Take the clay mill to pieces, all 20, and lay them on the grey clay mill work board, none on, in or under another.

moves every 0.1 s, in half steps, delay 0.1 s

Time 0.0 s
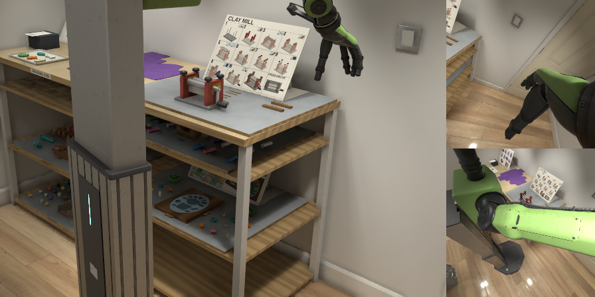C522 R573586598500600500581500558096t515488623i521606624m504606625r487607622e570474551

hold
R500504500
R500514500e500516500
R500530500e500532498
R498546502e500542506
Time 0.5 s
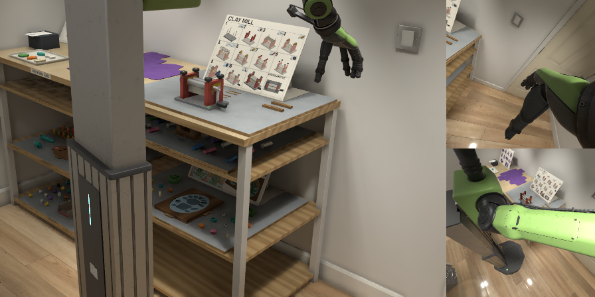C522 R573588598500600500581500558096t515488623i521606624m504606625r487607622e570475551

R500556502e503546518
R500558502e505548518
R500554502e502548508
R498550500e500546502
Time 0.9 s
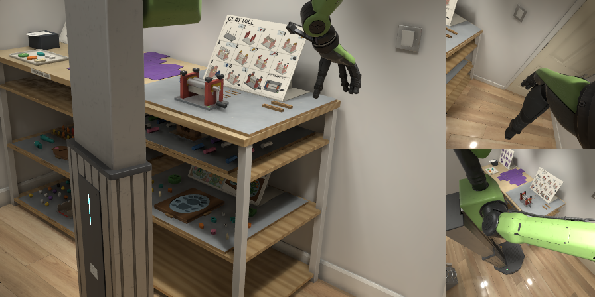C522 R574600598499600499582501558096t515488623i521606624m504606625r487607622e570485554

R498546500e500546500
R498548500e500546500
R500548500e500546500
R500546502e500546496
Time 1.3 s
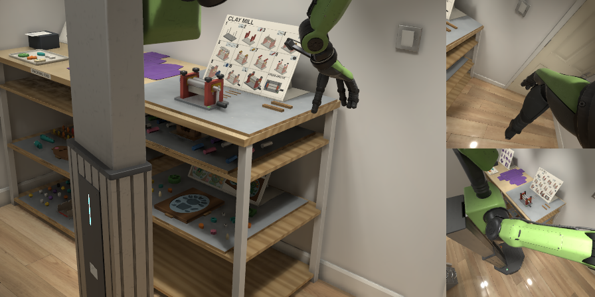C522 R573610598499600499582501558096t515488623i521606624m504606625r487607622e570495554

R500536502e495544484
R498522500e495530484
hold
hold
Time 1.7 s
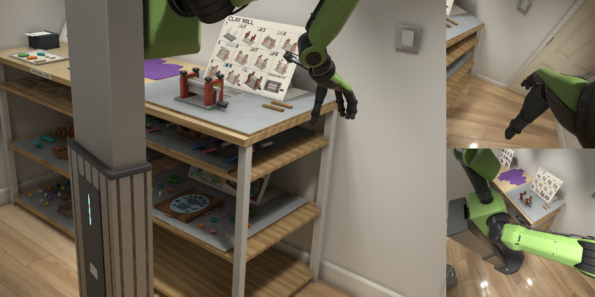C522 R573616598500600500581500558096t515488623i521606624m504606625r487607622e570504552

hold
hold
hold
Rt504502501i500502499
Rt531521502i501510496m500507499r500502499
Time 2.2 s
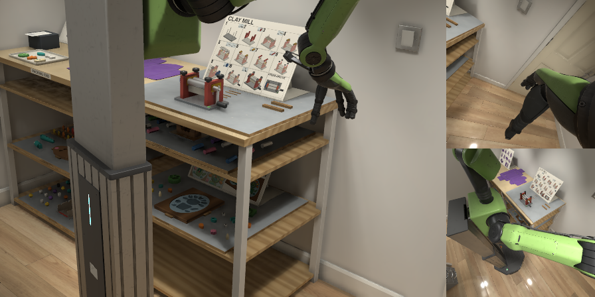C522 R573616598500600500581500558096t515488623i521606624m504606625r487607622e570504551

Rt555551491i503526485m500518496r499512496
Rt553578471i505533477m500531489r497520491
Rt518587455i505527478m500536480r496532480
Rt488566461i503517483m501523485r496524483
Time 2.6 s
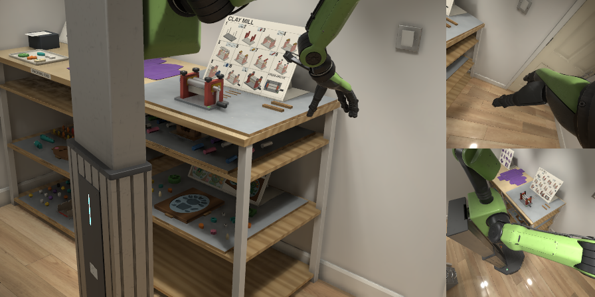C522 R573616598500600500581500558076t572536614i524628612m504626621r486619617e570504551

Ri501507492m501511490r498513488
Rt489511493m500505496r499501498
Rt494500504i501493507m500487510r500493506
Rt492491512i502485513m500429520r503453521
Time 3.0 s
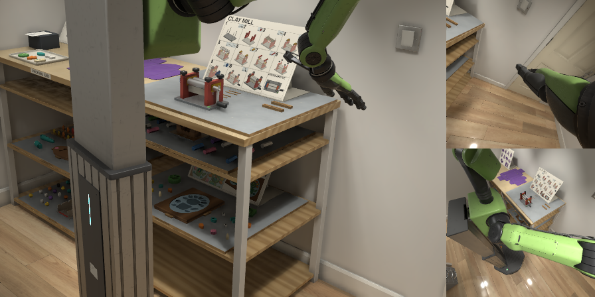C522 R573616598500600500581500558030t561600576i526641601m505651604r483642601e570504551

Rt484485516i502477516m501394487r506408501
Rt478483512i502482511m501414449r507409455
Rt482487506i501490505m501463442r505449439
Rt490493501i501498500
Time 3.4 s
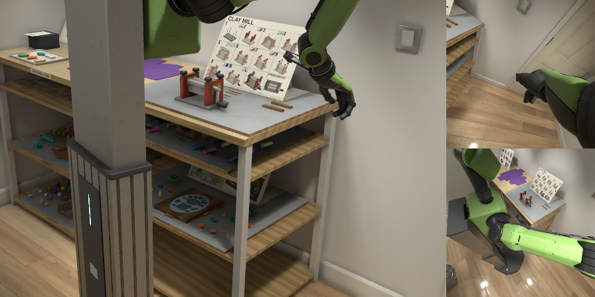C522 R573616598500600500581500558000t543586593i528614620m505545596r489548601e570504551

Rt496497500i500499500
Rt499498501i500501499r500500496
R506498494504504500500m500500499
R515494481514510501500t500499500
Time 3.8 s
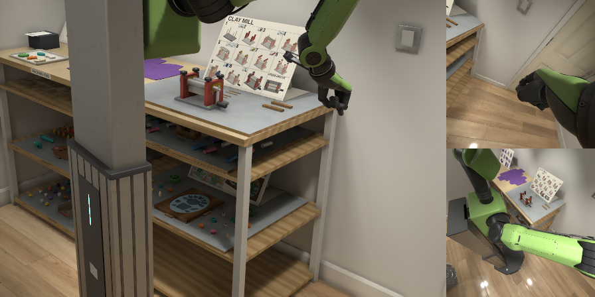C522 R573616598500600500581500558000t533579594i528607624m505540564r491537560e570504551

R523490469522514501500
R524488465528518497500i501504498
R523488471530518493500
R523488481530518491500
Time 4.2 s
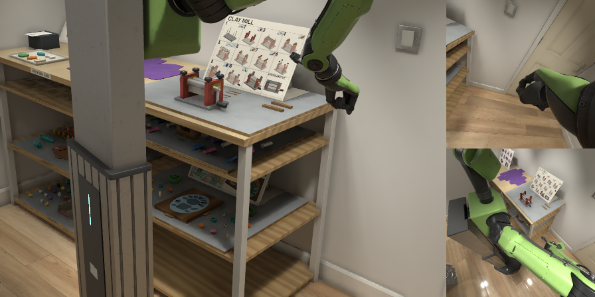C522 R578614594501599514586492550000t533578594i528606624m505540564r490537559e563514525

R524488491529520487500
R528490495527522483500
R532492499523526481500
R536492502519528481500e401686483
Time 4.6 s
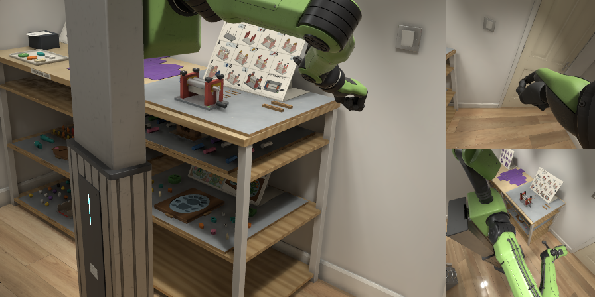C522 R583611592513593533591475534000t533578594i528606624m505540564r490537559e544542500

R541494512515530481500
R545498520507532486500
R549506530502532494500
R554512540496530504500
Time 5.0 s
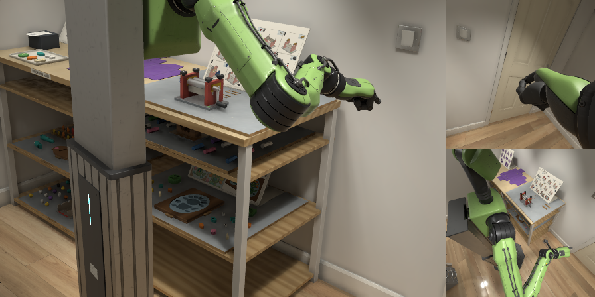C522 R592610593532587538592461511000t533578594i528606624m505540564r490537559e525581503

R558516547491526514500
R565522561483520529500
R569524573476512541500
R566518579472504551500
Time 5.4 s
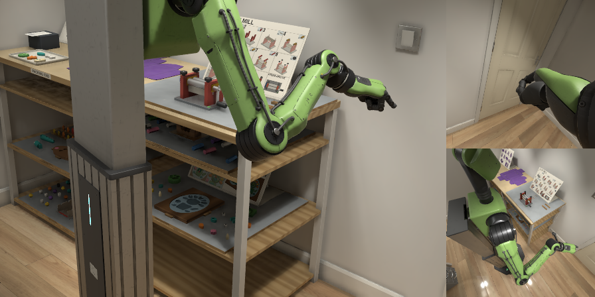C522 R604614602529592525596471495000t533578594i528606624m505540564r490537559e524609538

R559510571473496555500
R549500554474494553500
R538492534478494547500
R521492515487496529500
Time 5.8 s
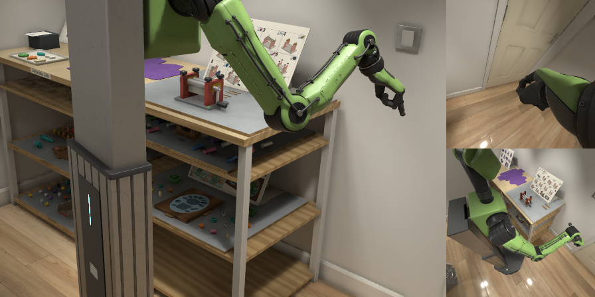C522 R615618617492599506600509497000t533578594i528606624m505540564r490537559e543603574

hold
R500500496
hold
hold
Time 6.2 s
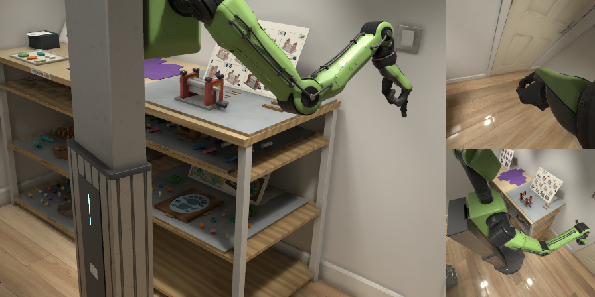C522 R617616618479598500598521498000t533578594i528606624m505540564r490537559e549597581

hold
B500500498
B500500493
B500500485
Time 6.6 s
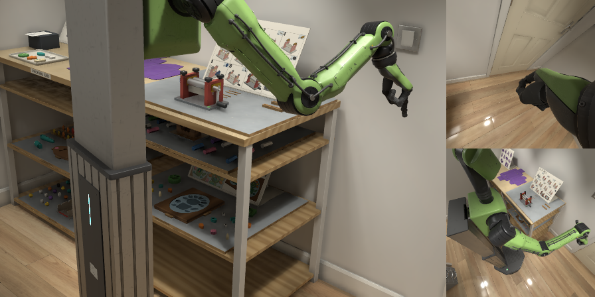C522 R617617618479598500598521498000t533578594i528606624m505540564r490537559e549597580

B500500477
B500500469
R500500498 B500500462
B500500454
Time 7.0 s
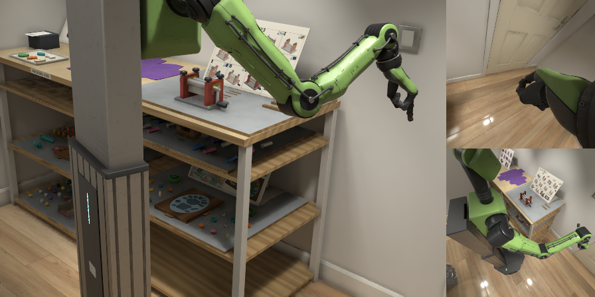C522 R619617608479598502598521492000t533578594i528606624m505540564r490537559e548597574

B500500448
B500500442
B500500436
R500500498500502500500 B500500431
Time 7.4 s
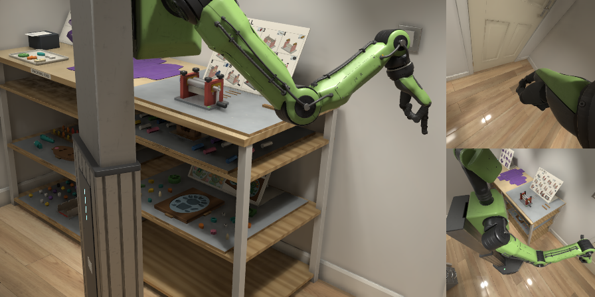C522 R619617583480598504595521478000t533578594i528606624m505540564r490537559e545597561

B500500426
B500500423
B500500419
B500500417
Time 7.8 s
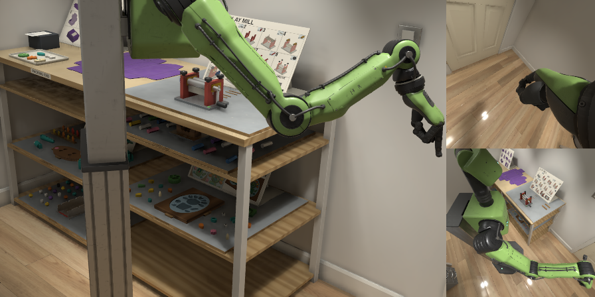C522 R614617548481598509588521457000t533578594i528606624m505540564r490537559e536597542

B500500415
B500500414
B500500413
B500500413
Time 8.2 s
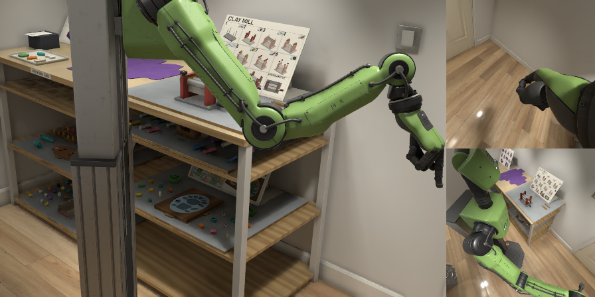C522 R599617510484598513575521437000t533578594i528606624m505540564r490537559e522597523

B500500415
B500500417
B500500419
B500500423
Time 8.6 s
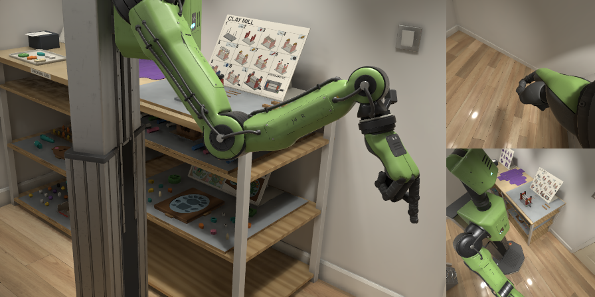C522 R574617476488598517557521421000t533578594i528606624m505540564r490537559e503597508

B500500427
B500500432
B500500437
B500500442
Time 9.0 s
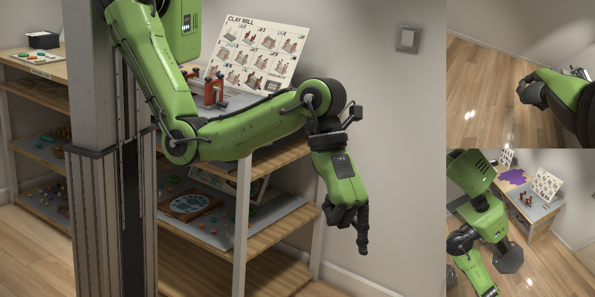C522 R546617453492598519539521410000t533578594i528606624m505540564r490537559e484597499

B500500449
B500500456
B500500463
R502498502 B500500470
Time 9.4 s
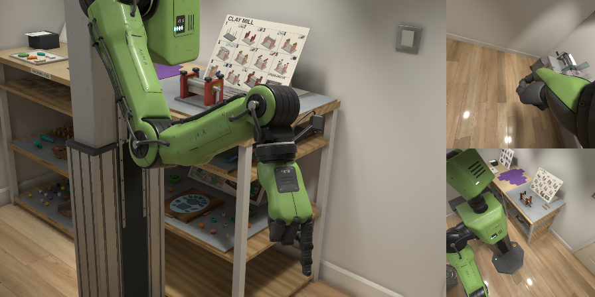C522 R524617440495598520524521405000t533578594i528606624m505540564r490537559e469597496

R502498502500498500500 B500500478
B500500486
R502500500
B497500499
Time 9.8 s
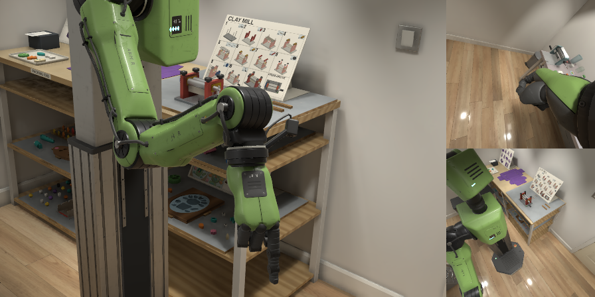C522 R514616436496598520518521404000t533578594i528606624m505540564r490537559e463597495

B491500501
B484500500
B477500500
B471500500
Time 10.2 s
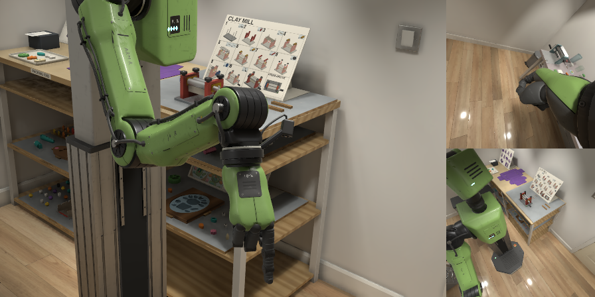C522 R511617438496598521518521404000t533578594i528606624m505540564r490537559e460597497

B464500500
B458500500
B452500500
B447500500
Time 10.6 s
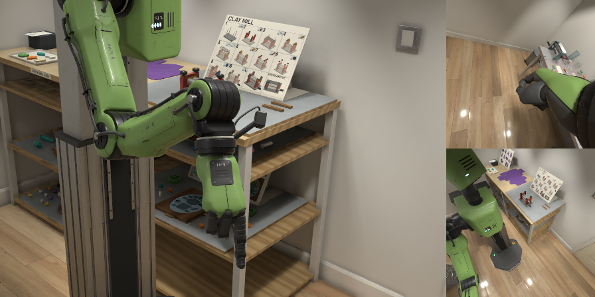C522 R501617447496598521518521404000t533578594i528606624m505540564r490537559e449597507

B442500499
B438500499
B434500499
B431500500
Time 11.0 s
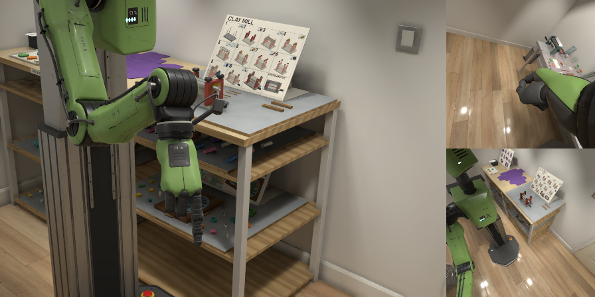C522 R483617464496598521518521404000t533578594i528606624m505540564r490537559e432597523

B429500500
B427500500
B425500499
B424500499
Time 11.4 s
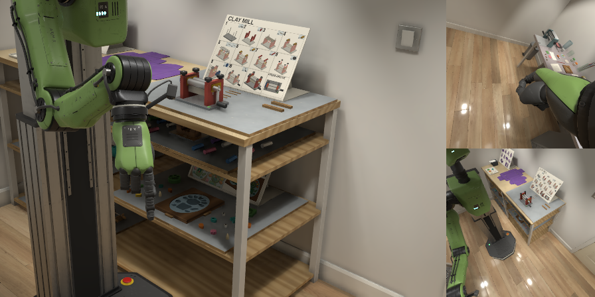C522 R461616484496598520518521404000t533578594i528606624m505540564r490537559e410597543

B424500499
B425500499
B427500500
B429500500
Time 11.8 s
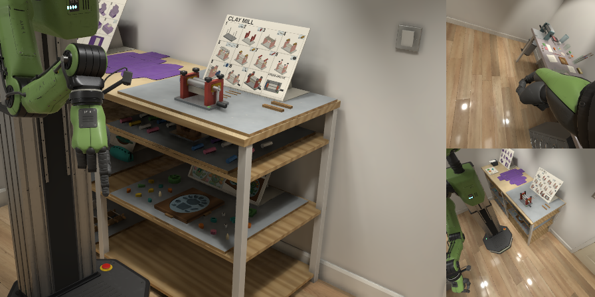C522 R436616506496598520518521404000t533578594i528606624m505540564r490537559e386597565

B431500500
B435500499
B439500499
B443500499
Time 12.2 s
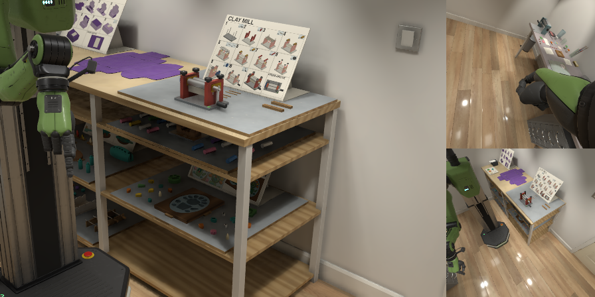C522 R415616525496598520518521404000t533578594i528606624m505540564r490537559e365597584

B447500500
B453500500
B459500500
B465500500
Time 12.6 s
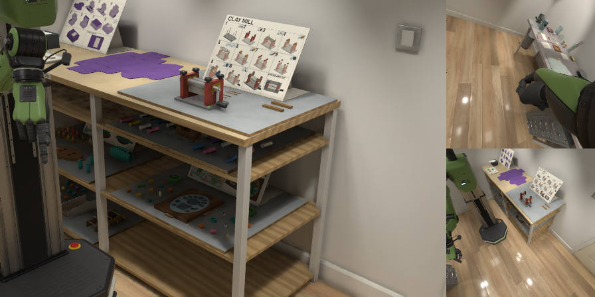C522 R398616541496598520518521404000t533578594i528606624m505540564r490537559e348597600

B471500500
B478500500
B485500500
B492500500
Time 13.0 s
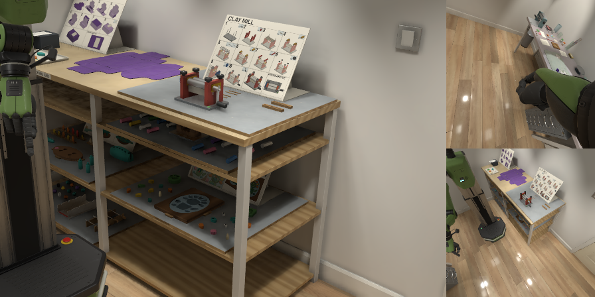C522 R389616549496598520518521404000t533578594i528606624m505540564r490537559e339597608

B498500501
B500500506
B500500514
B500500523
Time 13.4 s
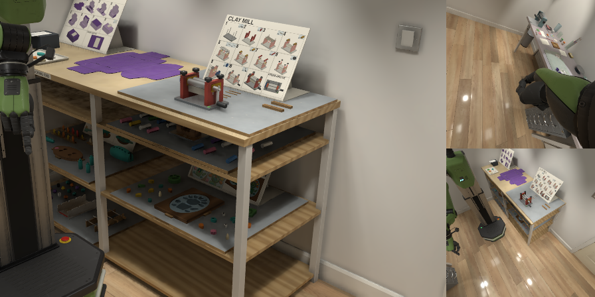C522 R388616551496598520518521404000t533578594i528606624m505540564r490537559e338597610

R500498504 B500500530
R502500502 B500500537
B500500544
R502500500 B500500550
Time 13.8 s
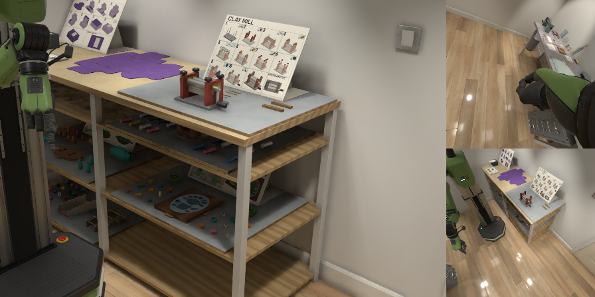C522 R401616556495598520526521406000t533578594i528606624m505540564r490537559e345597611

B500500556
B500500561
B500500567
R502500502 B500500572
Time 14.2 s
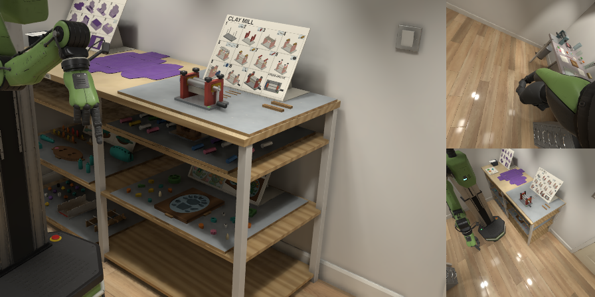C522 R424616570491598519541521411000t533578594i528606624m505540564r490537559e361597615

B500500576
B500500579
B500500582
B500500584
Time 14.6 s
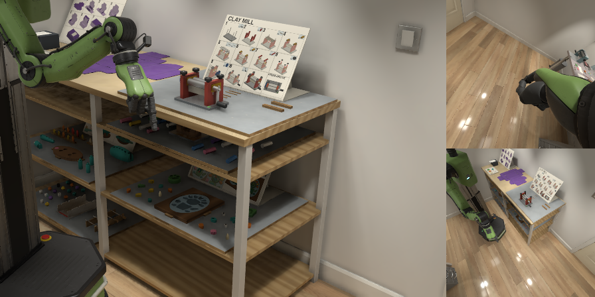C522 R452616594487598517559521422000t533578594i528606624m505540564r490537559e380597624

B500500586
B500500587
B500500587
B500500587
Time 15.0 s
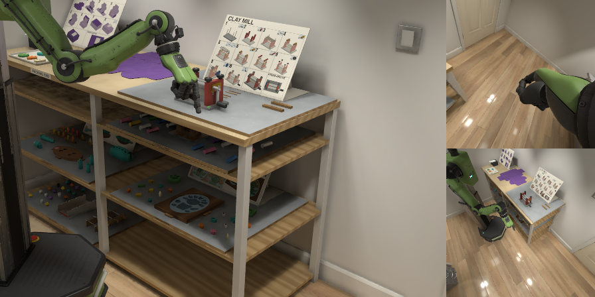C522 R476616628484598513577521439000t533578594i528606624m505540564r490537559e398597640

B500500586
B500500584
B500500581
B500500578
